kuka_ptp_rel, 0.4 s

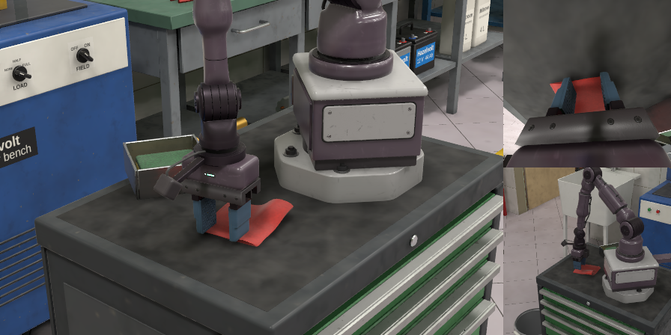R joints -32 48 10 128 -56 8 40, 214 196 882, -1 1 -100, 82 -57 -1, 42. Camera 262 1233 1426, -8 -91 -40, -100 9 -1

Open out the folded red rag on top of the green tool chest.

PTP_REL {A1 -1.06, A2 -0.06, A3 -0.30, A4 0.15, A5 0.25, A6 -0.26, A7 0.62}
GRIP(41.6)
